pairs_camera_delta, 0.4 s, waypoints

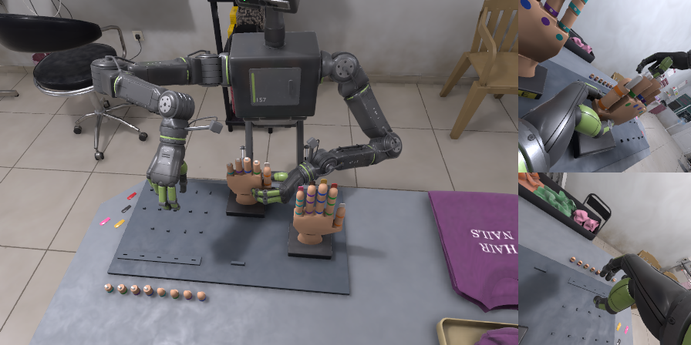R -201 60 829, 1 72 69, -25 67 -70, 40, tips 15 19 124, 24 75 125, 6 74 125, -10 40 66, -22 39 60. L -7 43 986, -98 4 21, 11 -74 66, 22, tips 15 -29 124, 24 -66 125, 6 -66 125, -11 -43 56, -22 -41 51. Base. Camera 871, -4 -66 -75

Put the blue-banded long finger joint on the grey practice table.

R: position x=+117 y=-95 z=+19 rotation rx=+0.2 ry=-5.6 rz=-6.2 grip=-1 thumb thumb_x=+0 thumb_y=+0 thumb_z=+0 index index_x=+0 index_y=+0 index_z=+0 middle middle_x=+0 middle_y=+1 middle_z=+0 little little_x=+0 little_y=+0 little_z=+0 | L: position x=+0 y=+2 z=+3 rotation rx=+0.1 ry=+0.2 rz=-0.1 grip=-15 thumb thumb_x=+0 thumb_y=-28 thumb_z=-11 index index_x=-3 index_y=+18 index_z=-6 middle middle_x=-1 middle_y=+15 middle_z=-6 ring ring_x=+0 ring_y=+0 ring_z=+0 little little_x=+0 little_y=+0 little_z=+0 | base forward=+0 left=+0 turn_left=+0.0
